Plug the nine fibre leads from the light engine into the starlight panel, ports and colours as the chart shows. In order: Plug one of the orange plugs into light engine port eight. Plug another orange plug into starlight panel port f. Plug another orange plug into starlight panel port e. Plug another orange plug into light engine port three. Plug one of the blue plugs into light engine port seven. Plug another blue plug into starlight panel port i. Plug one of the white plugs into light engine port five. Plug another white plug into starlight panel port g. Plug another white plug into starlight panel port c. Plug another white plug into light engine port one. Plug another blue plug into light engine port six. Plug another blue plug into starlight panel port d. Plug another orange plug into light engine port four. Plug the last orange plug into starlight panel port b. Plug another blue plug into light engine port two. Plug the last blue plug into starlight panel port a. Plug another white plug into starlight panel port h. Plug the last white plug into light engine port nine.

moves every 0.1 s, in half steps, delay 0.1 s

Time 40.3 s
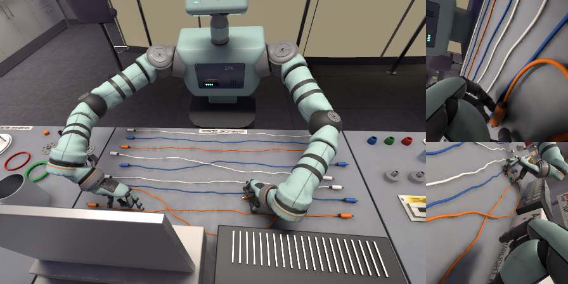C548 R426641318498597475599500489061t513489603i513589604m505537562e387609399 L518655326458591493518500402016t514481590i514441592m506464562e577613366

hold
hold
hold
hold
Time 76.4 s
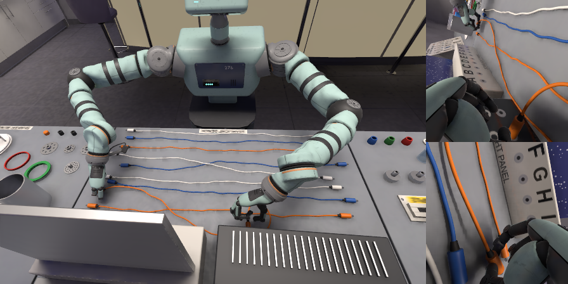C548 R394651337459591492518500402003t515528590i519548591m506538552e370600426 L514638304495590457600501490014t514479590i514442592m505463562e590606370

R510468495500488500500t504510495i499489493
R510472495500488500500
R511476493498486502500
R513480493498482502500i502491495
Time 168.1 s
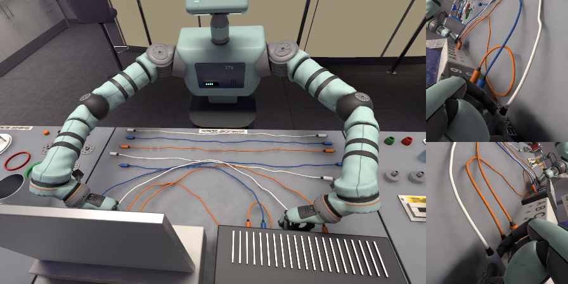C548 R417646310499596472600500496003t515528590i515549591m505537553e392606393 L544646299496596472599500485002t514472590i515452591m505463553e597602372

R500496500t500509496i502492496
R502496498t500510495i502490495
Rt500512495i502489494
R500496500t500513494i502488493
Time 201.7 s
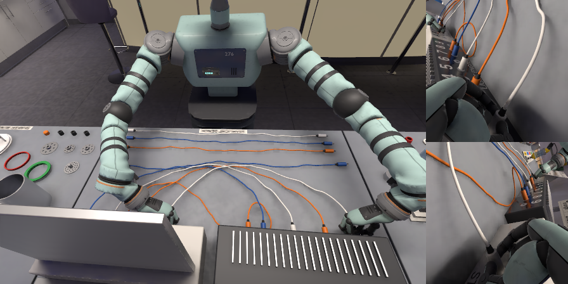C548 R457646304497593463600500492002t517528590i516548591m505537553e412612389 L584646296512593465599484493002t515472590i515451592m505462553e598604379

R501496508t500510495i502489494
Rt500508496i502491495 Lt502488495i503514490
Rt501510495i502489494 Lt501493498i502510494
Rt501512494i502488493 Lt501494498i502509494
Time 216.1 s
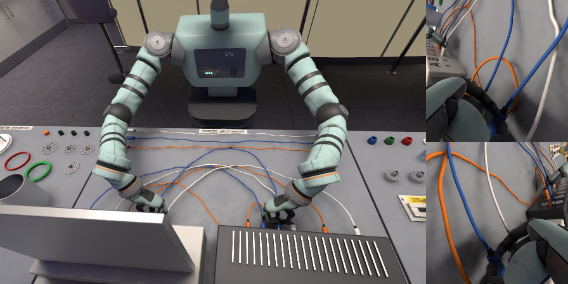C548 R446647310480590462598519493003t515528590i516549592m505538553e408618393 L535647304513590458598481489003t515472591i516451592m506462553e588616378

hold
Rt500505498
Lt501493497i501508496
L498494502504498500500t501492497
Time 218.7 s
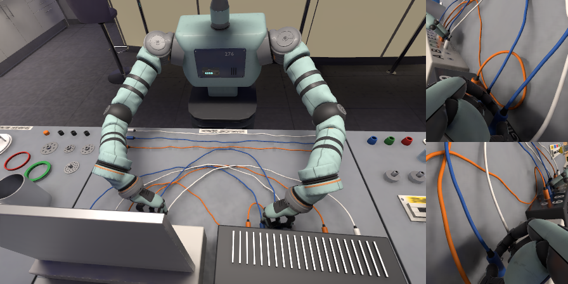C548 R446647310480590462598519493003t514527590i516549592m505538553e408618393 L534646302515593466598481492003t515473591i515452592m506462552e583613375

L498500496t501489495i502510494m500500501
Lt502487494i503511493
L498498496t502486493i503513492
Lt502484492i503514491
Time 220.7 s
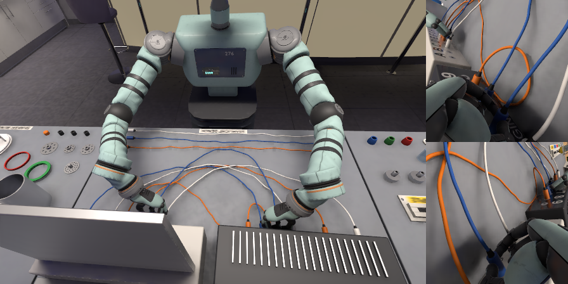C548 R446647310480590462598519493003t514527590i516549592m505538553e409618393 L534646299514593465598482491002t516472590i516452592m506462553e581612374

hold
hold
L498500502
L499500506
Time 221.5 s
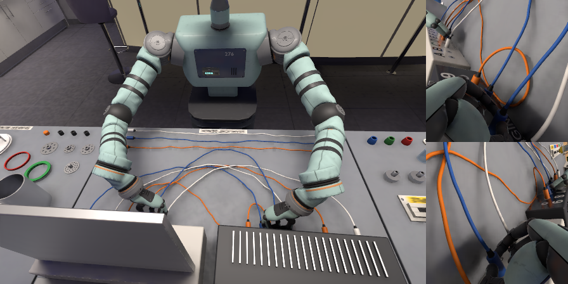C548 R446647310480590462598519493003t514527590i516549592m505538553e408618393 L534646300515593466598482492002t514472590i515452592m506462553e582613375

hold
L499498508
L499498508500500498500
hold
hold
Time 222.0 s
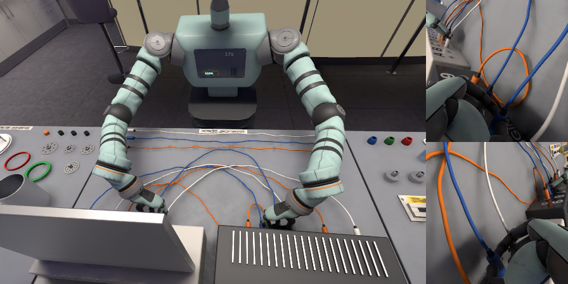C548 R446647310480590462598519493003t514527590i516549592m505538553e408618393 L534646300515593466598481492002t514472590i515452592m506462553e582612375

R500496502502502500500t501507497i501493496
R502494500504504500500i501492496
R502492498506504499500
R502492496506504499500
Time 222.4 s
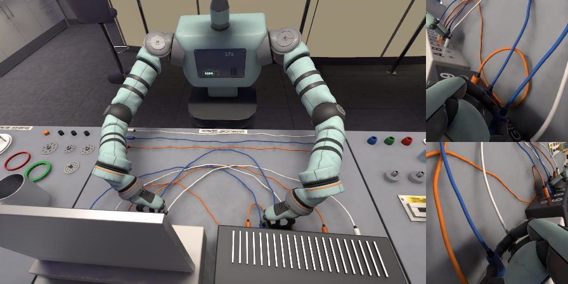C548 R446646310480591465598519492003t514527590i516549592m505538553e409616392 L534646300515593466598481492002t514472590i515452592m506462553e582612375

R502492496504504500500
R500494498
R498496500
R498496498t501508497i501492496
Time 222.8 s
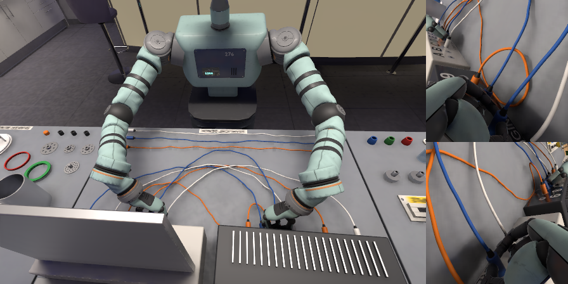C548 R446646308479592467598519490003t514527590i516548592m505538553e411615391 L534646300515593466598481492002t514472590i515452592m506462553e582612375

Rt501510496i501491495
R500496498t501511495i501489494 Lt504484491
R500496498t502513494i502488493
R500498498t502514493i503487492
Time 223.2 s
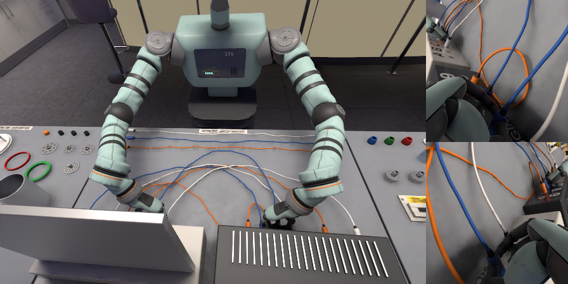C548 R446646307479592467598518490003t515528590i515548592m505538553e412614390 L534646300515593466598481492002t514472590i515452592m506462553e582612375

Rt502516492i503485491
hold
hold
Ri503485490
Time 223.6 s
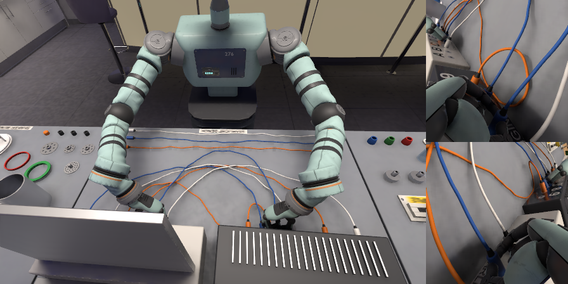C548 R446646307479592467598518490002t515528590i516548592m505538553e412614390 L534646300515593466598481492002t514472590i515452592m506462553e582612375

R498498502
R498498500
R498498498
R498498498
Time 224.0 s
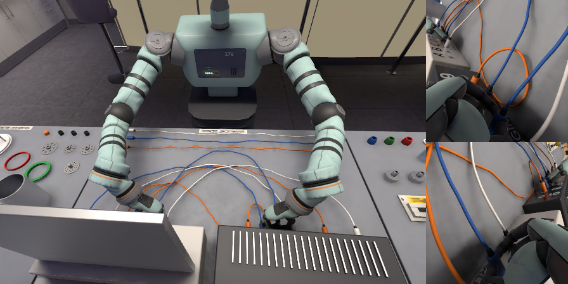C548 R446646307479592467598518490002t515528590i516548592m505538553e412614390 L534646300515593466598481492002t514472590i515452592m506462553e582612375

R498498498
R498498496
R500496496
R500496496
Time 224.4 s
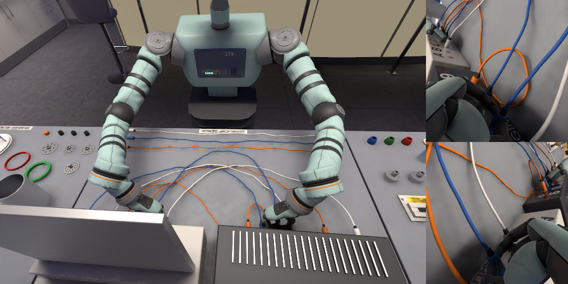C548 R446646306479592467598518490002t515528590i516548592m505538553e413614389 L534646300515593466598481492002t514472590i515452592m506462553e582612375

R499498494
R497498494
R497498494
R499498494
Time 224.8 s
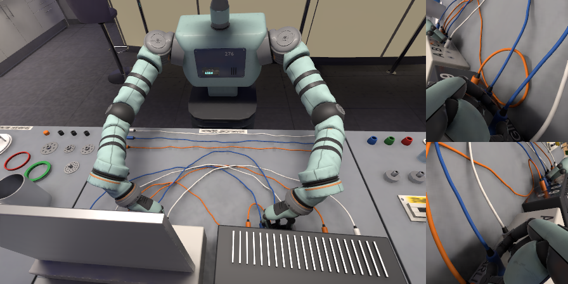C548 R446646306480592467598518491002t516528590i516548592m505538553e413613389 L534646300515593466598481492002t514472590i515452592m506462553e582612375

R499498494
hold
hold
R498498500
R498498504
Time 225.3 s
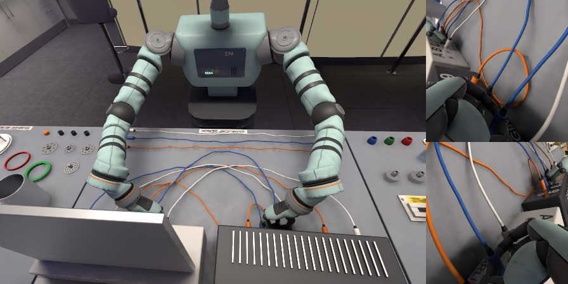C548 R446646305480592467598518491002t516528590i516548592m505538553e414613388 L534646300515593466598481492002t515472590i516452592m506462553e582612375

R499498508
R499498508
R501498508t501513493i503487491
R501496508t501514493i503486490
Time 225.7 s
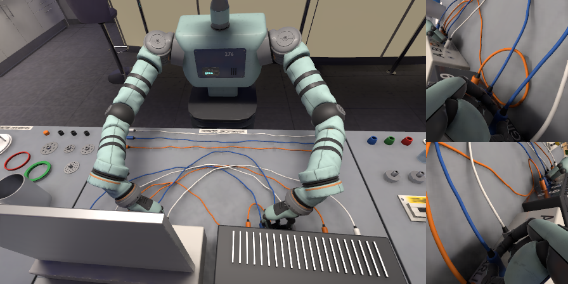C548 R446646306479592467598518490002t514528590i515548592m505538553e413614389 L534646300515593466598481492002t515472590i516452592m506462553e582613375

Rt502515492i504485490
Ri503485490
hold
hold
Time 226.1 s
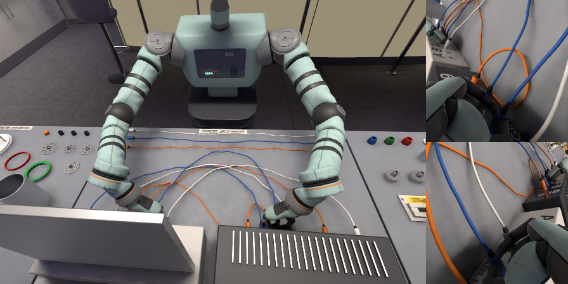C548 R446646306479592467598518490002t513528590i516548592m505538553e413614389 L534646300515593466598481492002t515472590i516452592m506462553e582613375

Lt504484491
hold
hold
R500496504 L500496504
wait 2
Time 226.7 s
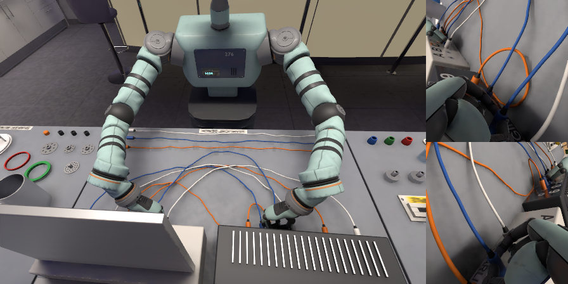C548 R446646306479592467598518490002t514528590i516548592m505538553e413614389 L534646300515593466598481492002t516472590i516452592m506462553e582612375

hold
R500496504 L500496504
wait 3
Rt502511495i502489493 Lt503488495i502510494
R501498506t500503499i500496498 L499496506t501497499i501503499
R503498508t500499500i501500500 L499498508t500501500i499500500
Rt500499500i500501500 Lt500501500i498499500
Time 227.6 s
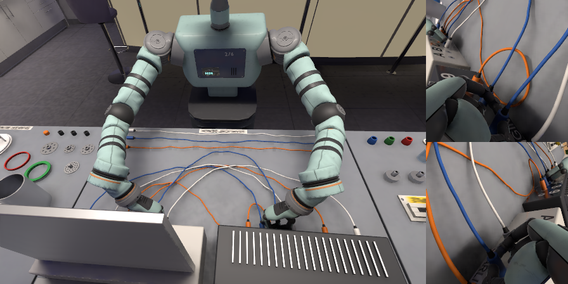C548 R446646306479592467598518490004t513527591i515549592m505538553e412614389 L534646300515593466598481492004t516474591i517452593m506462553e582612375

Rt500499500i500502500 Lt500501499i498498499
Rt500498500i500503500 Lt500502499i499497499
Rt500497500i500504499 Lt500503500i499496499
Lt500503500i499495500
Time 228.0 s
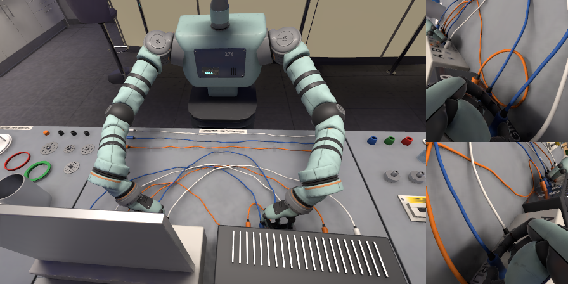C548 R446646307479592467598518490007t513524591i515550592m505538553e412614389 L534646301515593466598481492007t515476590i515450592m506462553e583613375

Rt501500500i501504500 Lt500501500
Rt501502500 Lt501498500i500495501
hold
R502498502i500503501 L498496502t500498500
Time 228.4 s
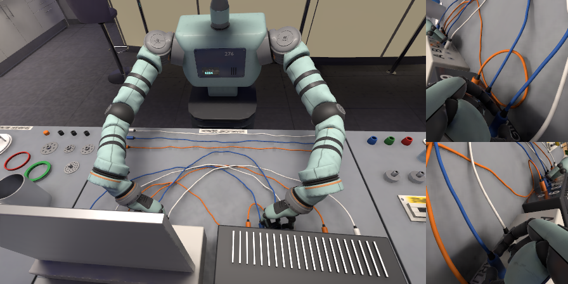C548 R446646307480592467598518490007t513525591i516552591m505538553e412614389 L534646301515593466598481492008t516476591i515449591m506462553e582613375

R502494504i500504501 L496494504i500496501
R505488506 L497488506
R505480506 L497482508
R505474508i499502501 L495476511i499497501
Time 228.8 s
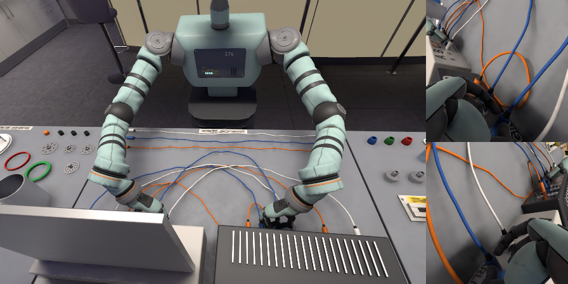C548 R447644307479592467598518490008t514525591i516555592m505538553e412613389 L534644301515593466598481492009t516475591i515446592m506462553e583612375

R503474510i499500501 L495474511i499499501
R501482508i499499500m500499503 L499482506m500501502
Rm500500505 Li500501499m500501505
Rt501500500m500500505 Li500502499
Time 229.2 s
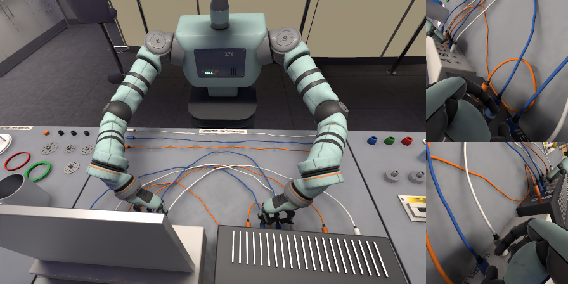C548 R447641308479592467598519490008t514525591i515555592m505537555e411612389 L533641302515593466598481492009t515475591i515444593m506463555e584611375

Ri500499499m500500505 Lt499500500m500500505
R502494502m500500505 L500494502m500500505
R502480504m500499504e508480497 L500480504e492482501
R500462504e510458503 L500462504m500500503e488460505
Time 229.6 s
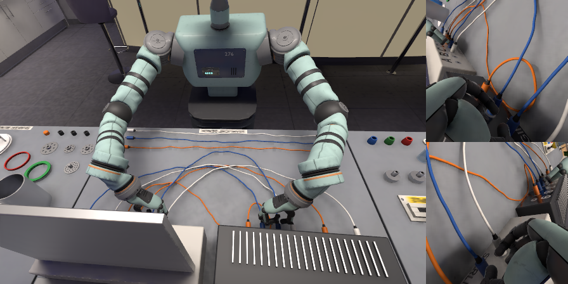C548 R447639308479592467598519490007t514525591i515554592m505537561e411611389 L533639302516593466598481492008t515475591i515446592m506464561e584609375

R501450506e517444504 L500450504498500500500e485448508
R501452506e521446504 L499450506e481448508
R498460504e522450504 L498460504e479452506
R500474502e522458502 L500476500502500500500e477462506
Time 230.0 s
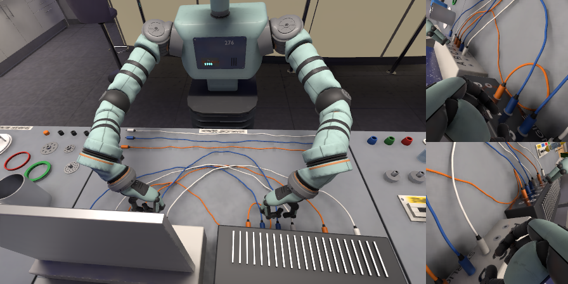C548 R447629308479592467598518490007t515525591i515554592m505536562e414599391 L533629303515592465598481492008t515475591i515446592m506463562e581598376

R500492500
hold
hold
R500494502500500500500 L500494502
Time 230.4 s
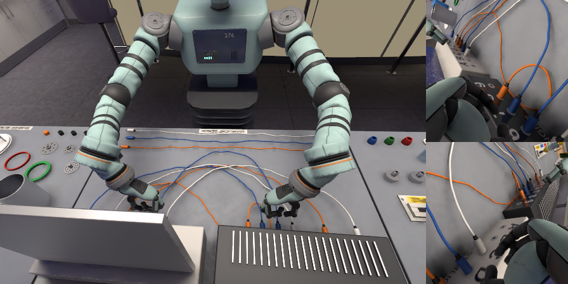C548 R447629308479592467598519490007t515525591i515554592m505536562e415597391 L533629302515593466598481492008t515475591i515446592m506463562e580596377

R500494504
Rt500497500i499502500 L503494506500498500500t500502500i500498500
R493494515498508500500 L511496513498492500500
R485496528498516500500 L521496524498486500500
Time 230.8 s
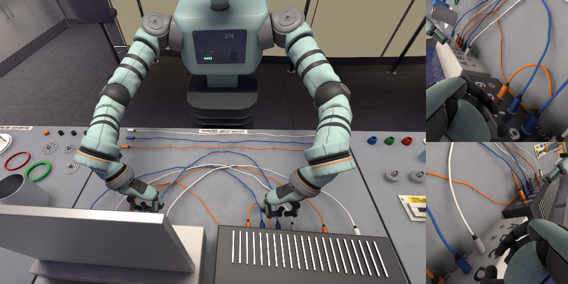C548 R447628309478592468597519488009t514524591i515555592m505536562e414597392 L534628303516592466598481495010t515476591i515445592m506463562e582597378

R482498536498518498500t500499500 L525498532498482502500
R480500540496520498500 L529500533496478502500
R478502542496524498500 L534502535496476502500
R478502544498526498500 L536504539498474502500
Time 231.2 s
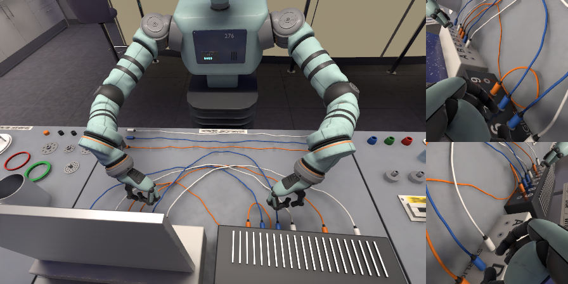C548 R442629317474591469594517471011t514523591i514556592m505536562e403602400 L541629310521592466598482512011t515477591i515444592m506463562e593601384

R477502547498528498500 L539504544498472502500
R471504549496528498500 L543502548496472500500
R469506553496530498500e465520548 L545502550496470500500
R468506558496532498500 L545504550496468502500e547512546
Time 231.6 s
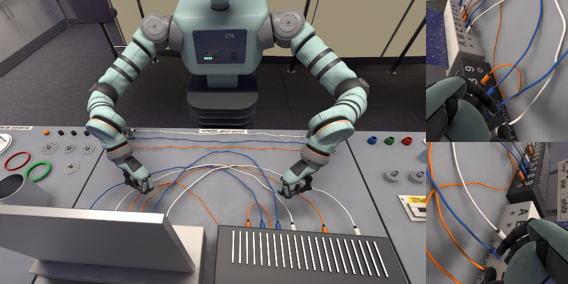C548 R435630328468591472586515450011t514523591i514556592m505536562e394606410 L550630320527591469593484534011t515477591i515444592m506463562e606603394

R468508560496534498500 L545506550496466502500
R468510560498534498500 L547510552496466502500
R466510560498534498500 L549510551496466502500
R466510560496534498500 L549512551496464500500
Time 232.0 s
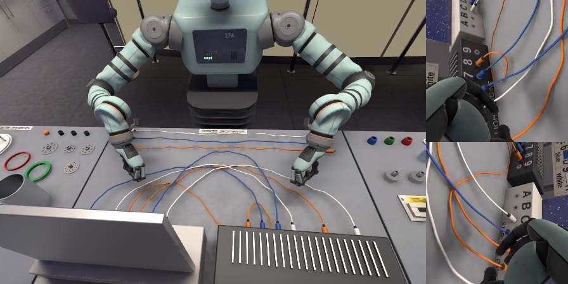C548 R428633341463590478570512429011t514523591i514556592m505536562e385609423 L561633332533591473581488558011t515477591i515444592m506463562e617604406

R466512562496536500500 L550512553496464500500
R464512562496536500500e481510554 L550514555496466502500e534502557
R464512562496534498500 L550514557496466502500
R466514564496534498500 L550514557496466500500
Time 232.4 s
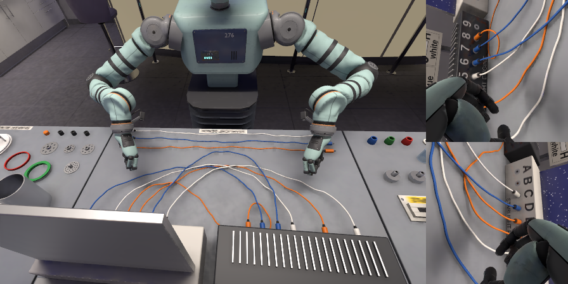C548 R419636355459590485548507413011t514523591i514556592m505536562e380610436 L572636344538590480562491578011t515477591i515444592m506463562e625604419

R466516562496534500500 L550514555496466500500
R466516558498534500500 L548516554496466500500
R467516556498532498500 L545518552496468500500
R469518553496530500500 L545520548496470500500e513504553
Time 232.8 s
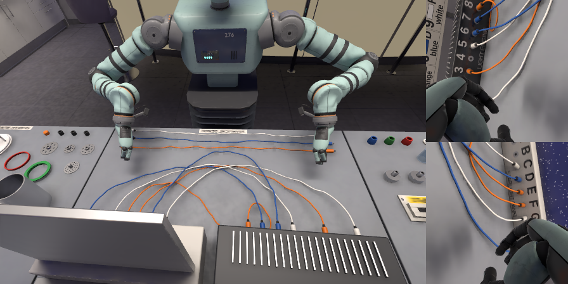C548 R412640368458590493525504403011t514523591i514556592m505536562e377611449 L583640356541590486541495591011t515477591i515444592m506463562e630602432

R469518553496528500500 L543518546496472500500
R471518551498526500500 L541516544498474500500
R473518549498524500500 L538516540498476500500
R477518547498522500500 L536516537498476500500
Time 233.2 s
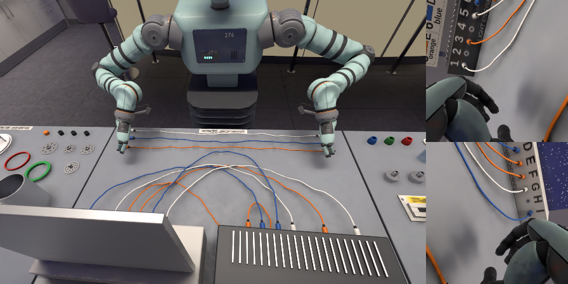C548 R405645380457590499505501400011t514523591i514556592m505536562e376612460 L592645366542590492522498598011t515477591i515444592m506463562e633602443

R478516540498522500500 L534514535498478500500
R479512534498518500500 L529512531498482500500
R488506521498510500500 L518506518498490500500
R497500508500504500500 L505500508
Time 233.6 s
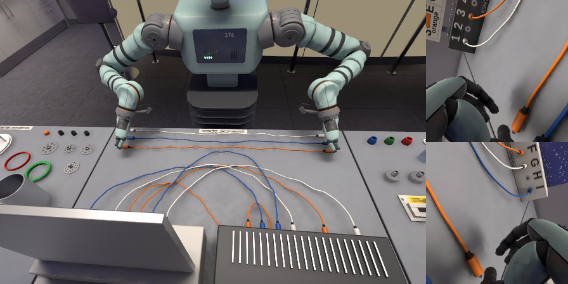C548 R401648387458591503492499400011t514523591i514556592m505536562e377612468 L598648372542591496509500600011t515477591i515444592m506463562e633602451

hold
hold
hold
hold
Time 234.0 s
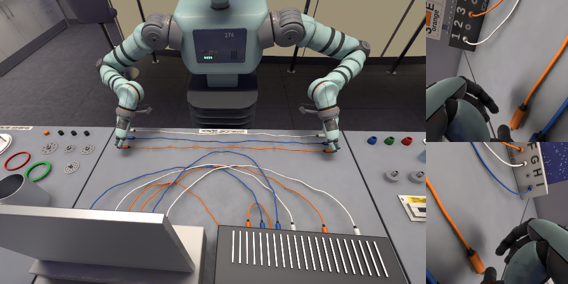C548 R401648387458591504491500400011t514523591i514556592m505536562e377612468 L598648372542591496509500600011t515477591i515444592m506463562e633603451

R500502502 L498502498500498500500
R502508502 L495510494
R502512500 L495514492500498500500
R500514500 L495516492
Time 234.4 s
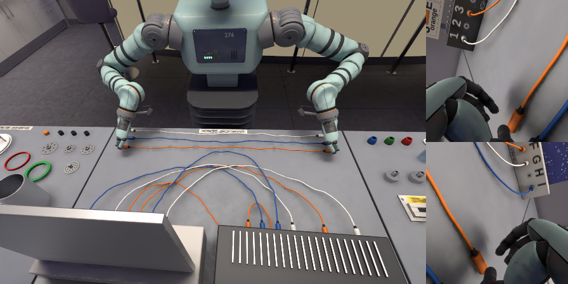C548 R401650387458591504491500400011t514523591i514556592m505536562e377613468 L597650370542591497507500600011t515477591i515444592m506463562e632606449

R500516502 L498516496
R500516502 L500514498
R500514502 L499510494498506500500
R500510504 L499504488498510500500
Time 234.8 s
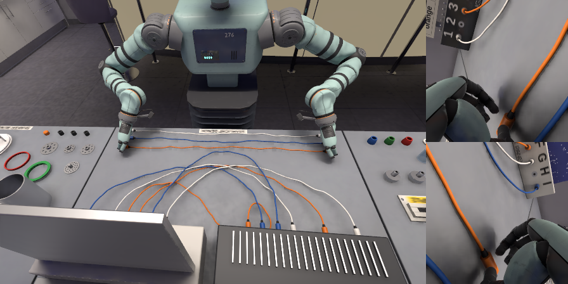C548 R401654386458591504491500400011t514523591i514556592m505536562e378615468 L597654369542591496509500600011t515477591i515444592m506463562e631608449

R500506504 L499504494500508500500
R500502502 L500508500
R500500502
L500500502
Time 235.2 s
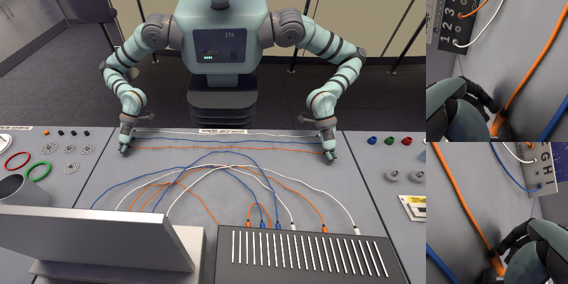C548 R402655387458591504491500400011t514523591i514556592m505536562e379615469 L597655368542591495512500599011t515477591i515444592m506463562e631608449

hold
hold
Rt500505500i500495500 L500498502t500495500i500505500
hold
hold
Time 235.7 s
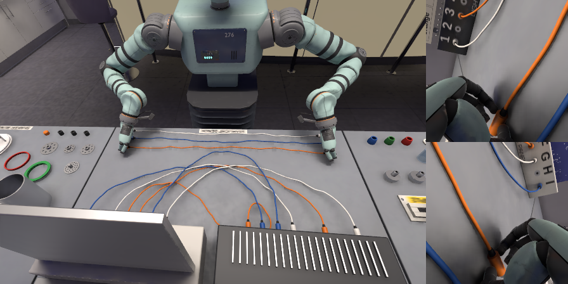C548 R402655387458591504491500400006t514526591i515553592m505536562e379615469 L597656368542591495512500599007t515474591i515447592m506463562e631608449

Ri500495500 Li501505500
Rt500498500i500497500 Lt500502500i501505500
Rt500500498i500497498 Lt500500499i500503499
Rt501505496i501494496m500500498 L500498502t501495497i501505497m500500497
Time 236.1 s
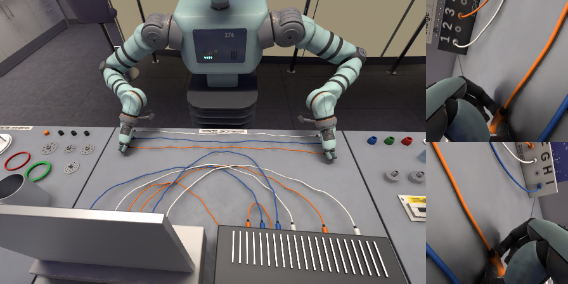C548 R402655387458591504491500400005t514526591i515550592m505536562e379615469 L597655368542591495512500599005t514475591i515451592m506463562e631608449

Rt501510495i502492495m500500497 Lt501490495i501507495
R500498502t501506498i501496498 Lt501494497i501504497
Rt500503500i500497500m500500497 Lt501496499i501504499m500500497
R500498502i500496499m500500497
